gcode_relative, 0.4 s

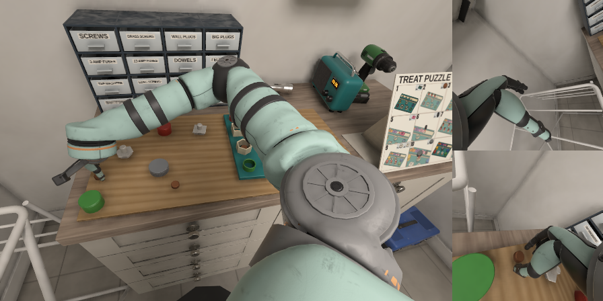R 545 -135 34, 0 0 -100, 100 -6 0, 21, tips 12 16 104, 13 63 105, 6 36 62. L 480 203 369, 0 0 -100, -100 0 0, 81, tips 13 10 103, 18 -89 104, 3 -90 105. Base. Head -52 42. Camera 97 -65 487, 39 -58 -72, -78 -62 8

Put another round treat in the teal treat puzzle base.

T1 G91 G1 X0.0 Y-1.3 Z0.3 A0.0 B0.0 C0.0 S21.1
